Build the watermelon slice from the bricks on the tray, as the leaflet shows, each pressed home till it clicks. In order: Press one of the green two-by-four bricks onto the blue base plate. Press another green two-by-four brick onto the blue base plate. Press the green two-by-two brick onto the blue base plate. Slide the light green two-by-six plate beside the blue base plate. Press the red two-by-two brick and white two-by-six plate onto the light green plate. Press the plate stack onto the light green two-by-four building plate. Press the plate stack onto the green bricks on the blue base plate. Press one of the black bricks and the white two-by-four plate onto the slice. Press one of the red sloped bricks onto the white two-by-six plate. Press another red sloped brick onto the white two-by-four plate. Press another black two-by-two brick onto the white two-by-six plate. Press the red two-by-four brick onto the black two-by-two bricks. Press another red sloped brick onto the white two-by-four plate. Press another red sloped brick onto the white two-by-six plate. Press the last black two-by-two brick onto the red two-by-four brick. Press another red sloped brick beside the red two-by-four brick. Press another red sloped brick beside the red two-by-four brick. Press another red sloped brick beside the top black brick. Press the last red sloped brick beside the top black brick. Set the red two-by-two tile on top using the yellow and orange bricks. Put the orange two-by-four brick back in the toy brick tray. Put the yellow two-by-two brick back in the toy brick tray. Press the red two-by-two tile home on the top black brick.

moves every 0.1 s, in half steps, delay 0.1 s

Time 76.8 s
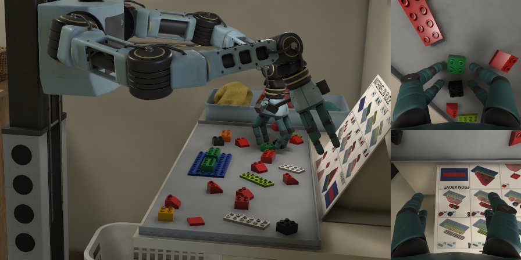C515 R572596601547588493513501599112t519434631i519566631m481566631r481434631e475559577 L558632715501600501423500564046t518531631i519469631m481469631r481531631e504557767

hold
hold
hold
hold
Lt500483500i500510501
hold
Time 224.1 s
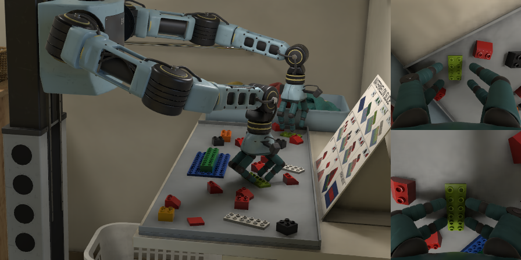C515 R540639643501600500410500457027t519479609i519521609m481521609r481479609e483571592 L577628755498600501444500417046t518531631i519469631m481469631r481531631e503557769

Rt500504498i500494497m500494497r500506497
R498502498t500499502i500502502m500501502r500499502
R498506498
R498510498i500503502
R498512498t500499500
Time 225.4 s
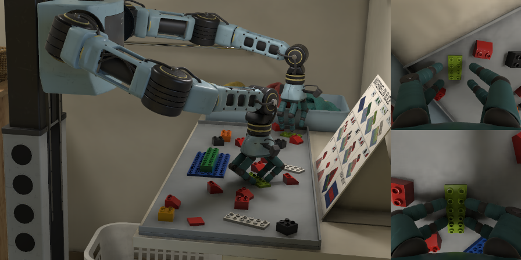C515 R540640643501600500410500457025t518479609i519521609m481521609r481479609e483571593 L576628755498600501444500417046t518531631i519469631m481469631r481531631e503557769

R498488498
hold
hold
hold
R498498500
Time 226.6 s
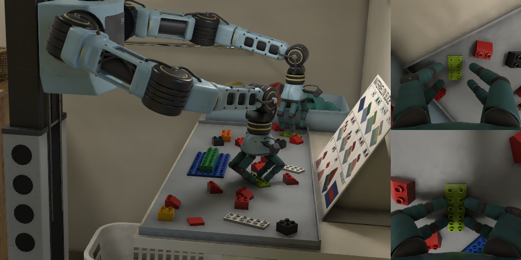C515 R540639643501600500410500457024t518480609i519520609m481520609r481480609e483571593 L576628755498600501444500417046t518531631i519469631m481469631r481531631e503557769

R498504500
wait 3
Rt500505500i500495500m500495500r500505500
hold
hold
Rt500501499i500497499m500497499r500503499
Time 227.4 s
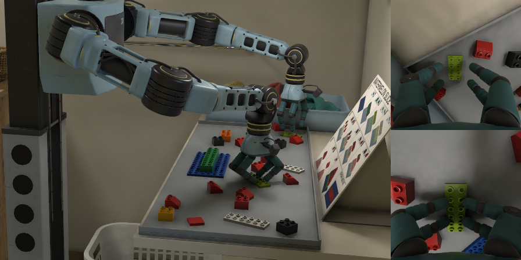C515 R540639644501600500410501457019t518483609i519518609m481518609r481482609e483571593 L576628755498600501444500417046t518531631i519469631m481469631r481531631e503557769

Rt500503498i500494497m500494497r500506497
Rt500504497i500493496m500493496r500507496
Rt500505498i500493496m500493496
Rr500507496
Rt500502500i500496498m500495497r500504499
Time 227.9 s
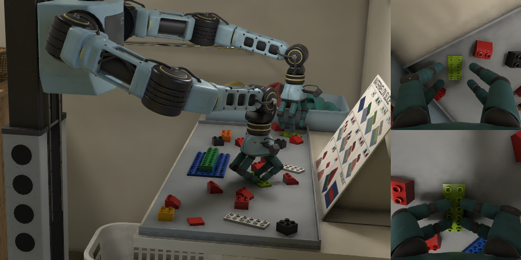C515 R540639644501600500410500457010t518486606i519513606m481513607r481487606e483571593 L576628755498600501444500417046t518531631i519469631m481469631r481531631e503557769

Ri500497500m500497500
Rt500501501i500499501m500499501r500501501
Rt500499502i500501502m500501502r500499502
Ri500502502m500503502r500497502
R498498498i500503502m500503502
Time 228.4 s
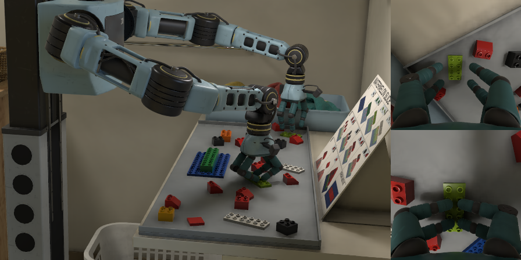C515 R540640644501600499410500457006t518488606i519511606m481511606r481490606e483571593 L576628755498600501444500417046t518531631i519469631m481469631r481531631e503557769

R500494498t500498502r500497502
R500490498m500502502r500497502
R500488498i500501501
Rt500499501
Rt500499501
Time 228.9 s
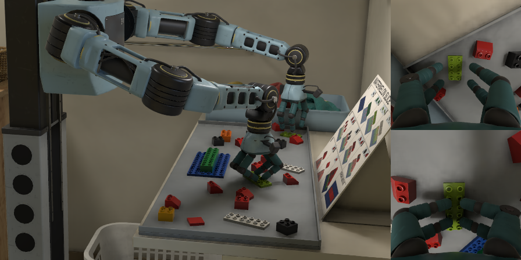C515 R540638643501600499410500457011t519486608i519514608m481513608r481487608e483571592 L577628754498600501444500417046t518531631i519469631m481469631r481531631e503557769

R498496498
Rm500501500
hold
hold
Rr500499500
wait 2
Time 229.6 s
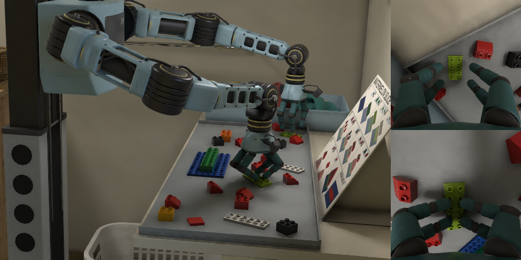C515 R540637643501600499410500457012t519486609i519514608m481514609r481486609e483570592 L577628755498600501444500417046t518531631i519469631m481469631r481531631e503557769

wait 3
R500502500
R500506500t500497500i500503500m500502500r500498500
R500506500t500494501i500506501m500506501r500494501
R500506500t500492501i500508501m500508501r500492501
R500506500
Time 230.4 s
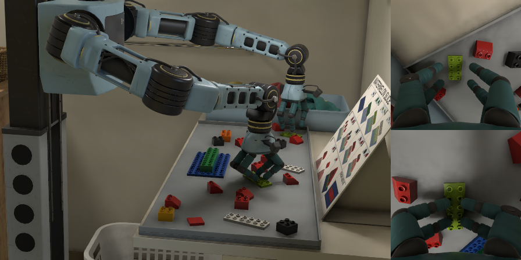C515 R540638643501600499410500457016t519484609i519516608m481516609r481484609e483571593 L576628755498600501444500417046t518531631i519469631m481469631r481531631e503557769

Rt500496500i500505500
R498504498m500502500r500498500
R498504498
R498504498
hold
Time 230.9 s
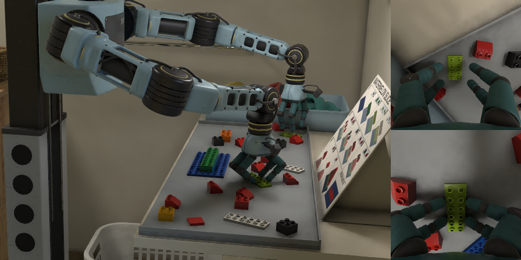C515 R540639643501600500410500457030t519477609i519523609m481523610r481477610e483571593 L577628755498600501444500417046t518531631i519469631m481469631r481531631e503557769

hold
R498500500
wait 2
Rt500505500i500495500m500495500r500505500
hold
Rt500505500i500495500m500495500r500505500
Rm500498500r500502500
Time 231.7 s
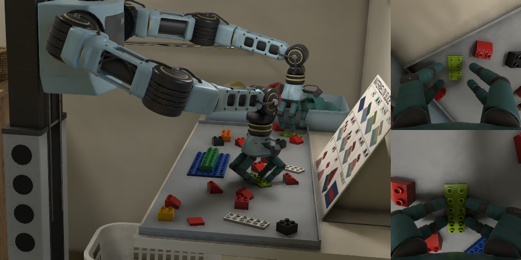C515 R540640644501600500410500457025t519480609i519521609m481521609r481480610e483571593 L576628755498600501444500417046t518531631i519469631m481469631r481531631e503557769

Rt500501499i500498499m500498499r500502499
Rt500502500i500497500m500497500r500502500
Rt500501499i500499499m500498499r500502499
hold
Ri500499499m500498499r500502499
Rt500501500
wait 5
R498502498
R498500498
R498498498
R498496498
R498494498
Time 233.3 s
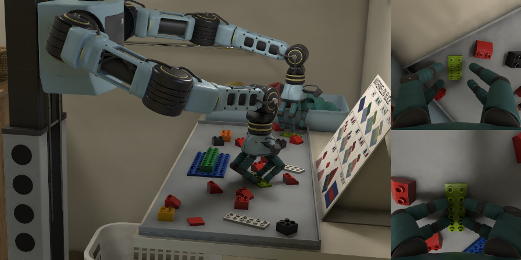C515 R540639644501600500410500457019t519482609i519518608m481518609r481483609e483571593 L576628755498600501444500417046t518531631i519469631m481469631r481531631e503557769

R498492498
R498488498
R498486498t500501500
hold
Rm500499500r500501500
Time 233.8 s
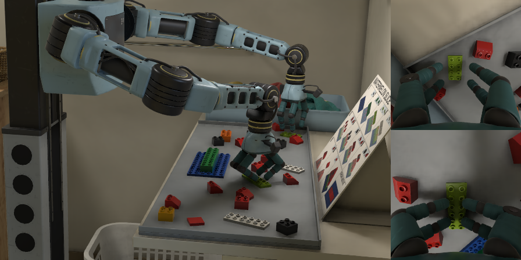C515 R540638644501600500410501457018t519483609i519517608m481516608r481484608e483571593 L577628754498600501444500417046t518531631i519469631m481469631r481531631e503557769

hold
Ri500499501m500500501r500500501
hold
R498498500
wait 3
R498504498
R496510497
R496512497
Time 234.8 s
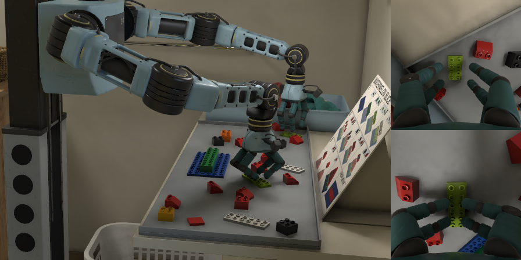C515 R540637644501600500410500457016t519484609i519516609m481516609r481484609e483570593 L577628755498600501444500417046t518531631i519469631m481469631r481531631e503557769

R498512498
hold
hold
R498504498
hold
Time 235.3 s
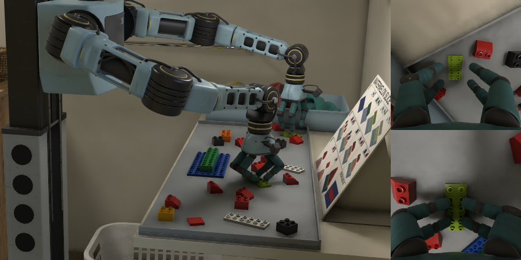C515 R540639643501600500410500457016t519484609i519516608m481516609r481484609e483571593 L576628755498600501444500417046t518531631i519469631m481469631r481531631e503557769

hold
Rm500499500r500501500
Rt500502499i500497498m500497498r500503498
Ri500496498m500496498r500504498
Rt500502499
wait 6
R498500500
R498498498
R498494498
R498492498
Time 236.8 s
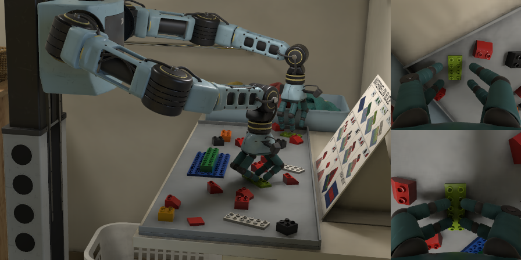C515 R540638643501600499410500457014t518485608i519515607m481514608r481487608e483571593 L576628754498600501444500417046t518531631i519469631m481469631r481531631e503557769

R498488500
R498486500t500502500i500498500m500498500
Rt500502500m500498500r500502500
Rt500499501i500501502m500501502r500499502
Rt500501500i500499500m500498500r500502500
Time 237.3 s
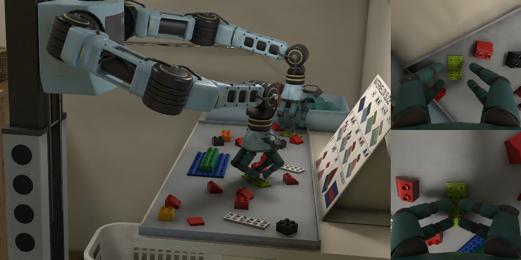C515 R540637643501600499410500457009t519487608i519512607m481511607r481489607e483570592 L576628755498600501444500417046t518531631i519469631m481469631r481531631e503557769

Rt500500501i500500501m500500501r500499501
Rt500502499i500498499m500498499r500502499
Rt500499501i500501501m500501501r500499501
Rt500500501i500501502
Rr500498502
Rm500501501
Rm500501501
Rt500489500i500511500m500512501r500489500
Rr500489500
R496498499t500491500m500510500
hold
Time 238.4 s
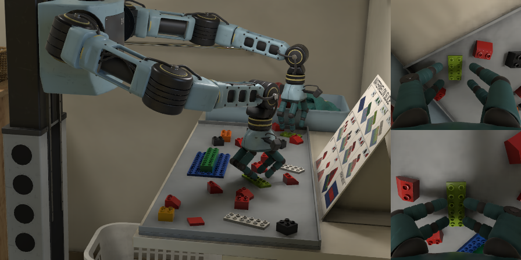C515 R540636643501600500410500457027t519478609i519521609m481521610r481480609e483570592 L577628755498600501444500417046t518531631i519469631m481469631r481531631e503557769

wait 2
R498500498
R498502498
R498506500
R498510500
R498512500
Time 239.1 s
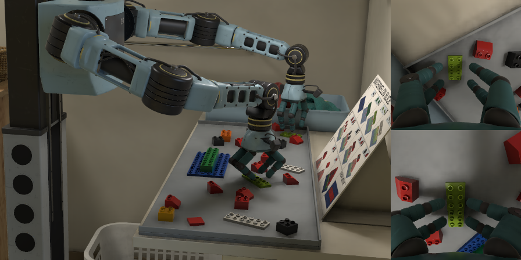C515 R540637643501600500410500457031t519477609i519524609m481523609r481477609e483570592 L577628755498600501444500417046t518531631i519469631m481469631r481531631e503557769

R498514498
R498512498
R498510498
hold
hold
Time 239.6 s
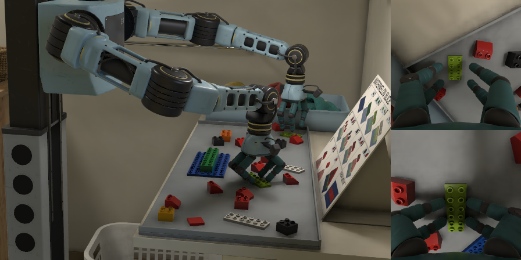C515 R540639643501600500410500457031t519477609i519524609m481523609r481477609e483572593 L577628755498600501444500417046t518531631i519469631m481469631r481531631e503557769

hold
hold
Rt500511500i500488500m500489500r500511500
Rt500502499i500497499m500497499r500503499
Rt500504500i500496500m500496500r500504500
Rt500505500i500495500m500495500r500505500
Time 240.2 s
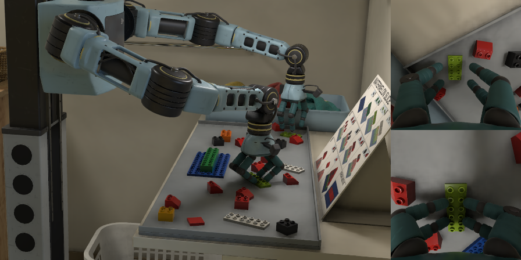C515 R540639643501600500410501457021t518482609i519519609m481519609r481481609e483572593 L576628755498600501444500417046t518531631i519469631m481469631r481531631e503557769

Rt500505500i500495500r500505500
Rt500505500
Rt500502498i500497498m500497498r500502498
Rt500503498i500494497m500494497r500506497
Rt500503498i500493496m500493496r500508496
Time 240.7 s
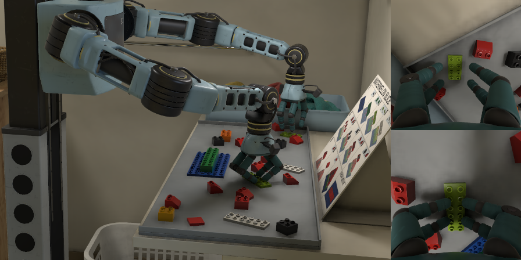C515 R540639643501600500410501457015t518486608i519517609m481517610r481482610e483571593 L576628755498600501444500417046t518531631i519469631m481469631r481531631e503557769

hold
Ri500496498
R500502498t500501500
Rt500501501i500498500m500497500
R498498498t500501501r500501500
Rr500501500
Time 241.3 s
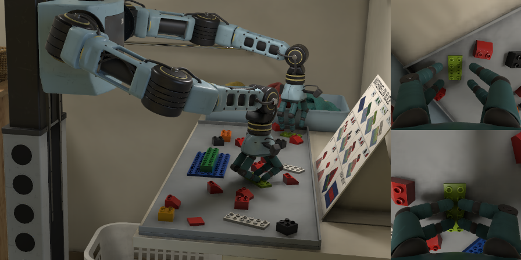C515 R540639643501600499410500457005t519489606i519511606m481510606r481490606e483572593 L576628755498600501444500417046t518531631i519469631m481469631r481531631e503557769

Rt500501500i500498500m500498500r500502500
Rt500501500i500499500m500499500r500501501
Ri500500501m500500501
Rt500500501r500499502
Rt500499501i500501501m500502502
